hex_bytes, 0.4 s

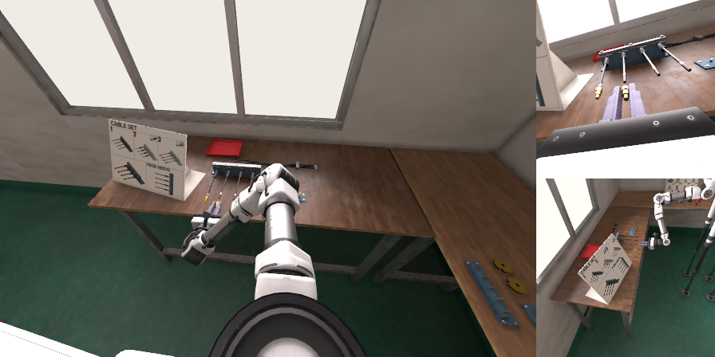R -212 657 492, 10 17 98, 99 0 -10, 14. Base. Camera 1478, 0 71 70, 100 0 0

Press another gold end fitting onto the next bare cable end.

80A801874800800800FFF800800800
